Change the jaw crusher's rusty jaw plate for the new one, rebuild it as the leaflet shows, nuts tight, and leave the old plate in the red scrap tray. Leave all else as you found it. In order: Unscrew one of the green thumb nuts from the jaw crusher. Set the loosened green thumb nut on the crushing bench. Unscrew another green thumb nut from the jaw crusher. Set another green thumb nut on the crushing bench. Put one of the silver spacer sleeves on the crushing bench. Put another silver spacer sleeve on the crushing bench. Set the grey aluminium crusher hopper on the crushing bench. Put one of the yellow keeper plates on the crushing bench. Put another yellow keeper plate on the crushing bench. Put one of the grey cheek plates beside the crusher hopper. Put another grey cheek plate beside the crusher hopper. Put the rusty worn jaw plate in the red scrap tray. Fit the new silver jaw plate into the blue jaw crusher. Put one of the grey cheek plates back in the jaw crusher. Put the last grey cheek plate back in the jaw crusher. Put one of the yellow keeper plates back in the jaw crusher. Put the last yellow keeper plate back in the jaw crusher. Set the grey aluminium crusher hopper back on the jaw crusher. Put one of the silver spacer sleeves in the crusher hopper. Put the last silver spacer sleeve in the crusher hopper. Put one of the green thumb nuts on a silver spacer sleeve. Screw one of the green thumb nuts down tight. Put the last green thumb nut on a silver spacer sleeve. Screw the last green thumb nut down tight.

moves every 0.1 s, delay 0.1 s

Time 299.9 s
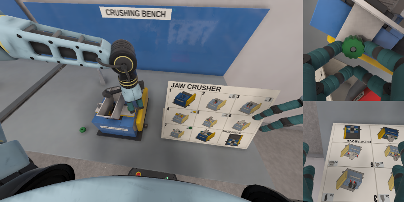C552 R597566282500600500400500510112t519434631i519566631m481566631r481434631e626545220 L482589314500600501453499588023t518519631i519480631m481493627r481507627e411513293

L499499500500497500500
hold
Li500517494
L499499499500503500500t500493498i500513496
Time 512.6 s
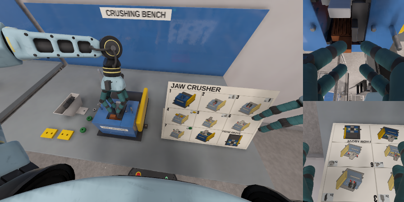C552 R597567282500600500400500510112t519434631i519566631m481566631r481434631e626545219 L463587311494588453599500486017t519517631i519484631m481483631r481516632e405521294

hold
hold
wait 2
L501502499
L502504499
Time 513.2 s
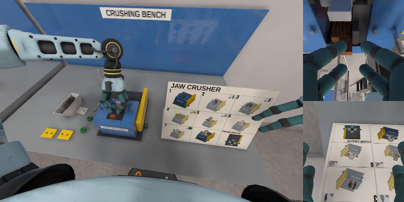C552 R597567282500600500400500510112t519434631i519566631m481566631r481434631e626545219 L463588311494587452599499486017t519517631i519484631m481483631r481516632e405521295

L502505499
L501505500
L500505499
L500505499
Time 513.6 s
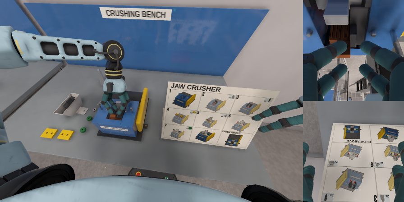C552 R597567282500600500400500510112t519434631i519566631m481566631r481434631e626545219 L464590311494587452599499486017t519517631i519484631m481483631r481516632e406522296

L499505499
L499505499
L500506499
L500506499
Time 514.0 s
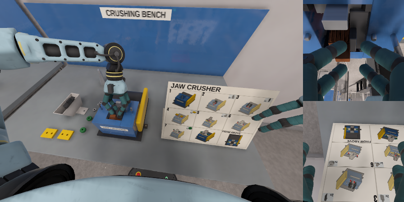C552 R597567282500600500400500510112t519434631i519566631m481566631r481434631e626545219 L464592311494587452599499486017t519517631i519484631m481483631r481516632e406522296

L500506498
L500505498
L499500499
hold
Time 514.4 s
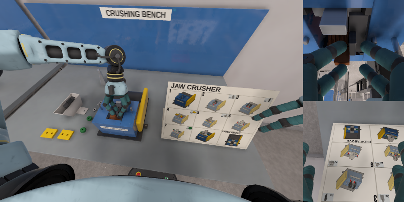C552 R597567282500600500400500510112t519434631i519566631m481566631r481434631e626545219 L464593311493587452599500486017t519517631i519484631m481483631r481516632e407523297

L499499499
hold
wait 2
Lt500494500i500505500m500505500r500494500
L499499499
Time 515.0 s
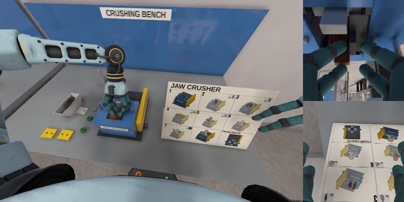C552 R597567282500600500400500510112t519434631i519566631m481566631r481434631e626545219 L464593311494587452599499486015t519516631i519484631m481484631r481516632e406522296

Lt500494500i500505500m500505500r500494500
Lt500494500i500505500m500505500r500494500
Lt500494500i500505500m500505500r500494500
Lt500499500i500501500m500505500r500494500
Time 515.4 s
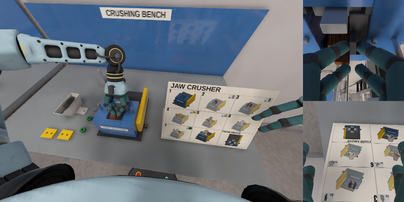C552 R597567282500600500400500510112t519434631i519566631m481566631r481434631e626545219 L464593311494588452599499486006t519509632i519488632m481490631r481508632e406522296

Lt500500499m500505500
Lt500490496i500513495m500509496r500490495
Lt500477488i500531482m500527483r500473482
Lt500468478i500544465m500539466r500460464
Lt500466475i500546459m500541461r500458459
Lt500467476r500459460
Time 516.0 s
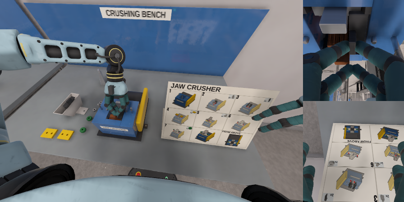C552 R597567282500600500400500510112t519434631i519566631m481566631r481434631e626545219 L464593311494587452599499486001t519507631i519490632m481495630r481504630e406522296

Lm500540462
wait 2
L499497500
L499495500
L498491499
L498488499
L498485499
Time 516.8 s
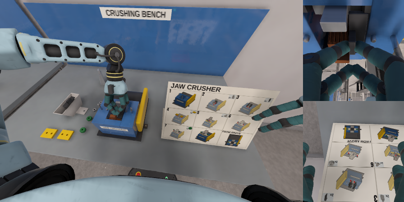C552 R597567281500600500400500510112t519434631i519566631m481566631r481434631e626545219 L464591310494587452599499486002t519507631i519490632m481495630r481504630e406522295

L499481500
L499481500
L499483500
L499484500
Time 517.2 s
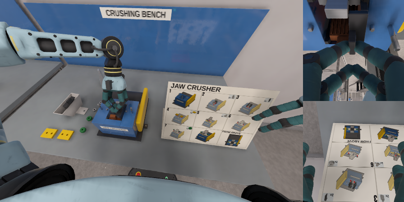C552 R597567281500600500400500510112t519434631i519566631m481566631r481434631e626545219 L464585311494587452599499486002t519507631i519490632m481495630r481504630e406520294

L499484500
L499484499
L499484499
L499484499
